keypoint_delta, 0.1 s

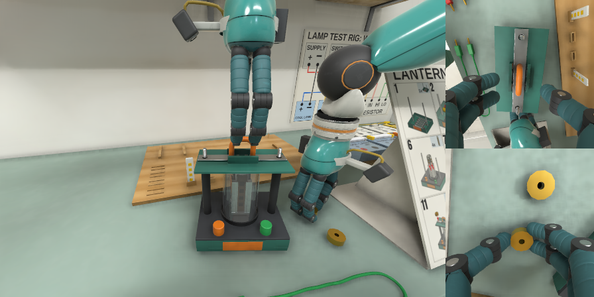R 171 241 264, 0 100 0, -83 0 -56, 18, tips 0 -18 145, 12 16 146, -12 18 146. L 29 72 241, 0 100 0, -1 0 100, 45, tips 0 32 146, 12 -31 147, -12 -31 147. Base. Head -16 24. Camera 1078, 0 41 91, 100 0 0

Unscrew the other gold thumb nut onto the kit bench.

R500500500505500504495500496t500496500i500505500m500504500 L500500500500500504500500495t500500500i500500500m500500500 E500500
